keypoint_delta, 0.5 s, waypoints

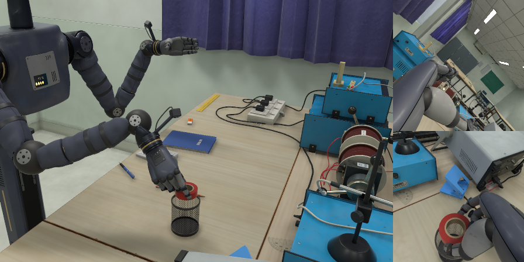R -10 540 817, 51 85 12, 23 -1 -97, 37, tips 15 11 125, 15 81 125, 7 45 63, -10 42 56, -22 42 51. L -50 263 1406, 28 -7 -96, -94 20 -29, 96, tips 15 12 123, 21 -106 124, 4 -106 125, -13 -107 122, -28 -104 102. Camera 1539, 2 41 91, 100 -4 0

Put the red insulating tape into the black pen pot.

R499522504504500485497500514t500507500i501493500m500499502r500500501l501499502 L500500500
